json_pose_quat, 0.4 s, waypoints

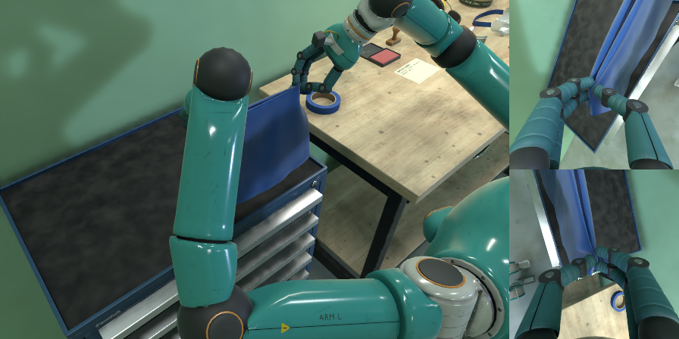R 508 81 321, 45 36 -82, 89 -20 40, 0, tips 0 -6 141, 12 9 145, -12 7 144. L 508 328 324, 55 -17 -82, -80 -37 -47, 0, tips 0 6 143, 12 -8 146, -12 -10 147. Camera 11 617 791, 55 -45 -71, -63 -77 0
{"right": {"position": [0.508, 0.081, 0.321], "rotation": [0.016, 0.713, 0.634, 0.299], "gripper": 0.000, "thumb": [0.000, -0.006, 0.141], "index": [0.012, 0.009, 0.145], "middle": [-0.012, 0.007, 0.144]}, "left": {"position": [0.508, 0.328, 0.324], "rotation": [0.096, -0.775, 0.554, -0.288], "gripper": 0.000, "thumb": [0.000, 0.006, 0.143], "index": [0.012, -0.008, 0.146], "middle": [-0.012, -0.010, 0.147]}}

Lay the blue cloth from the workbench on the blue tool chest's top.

{"right": {"position": [0.493, 0.165, 0.316], "rotation": [0.002, 0.716, 0.631, 0.300], "thumb": [0.000, 0.014, 0.129], "index": [0.012, -0.011, 0.135], "middle": [-0.012, -0.011, 0.135]}, "left": {"position": [0.496, 0.416, 0.319], "rotation": [0.125, -0.780, 0.546, -0.280], "thumb": [0.000, -0.015, 0.130], "index": [0.012, 0.010, 0.137], "middle": [-0.012, 0.011, 0.136]}}
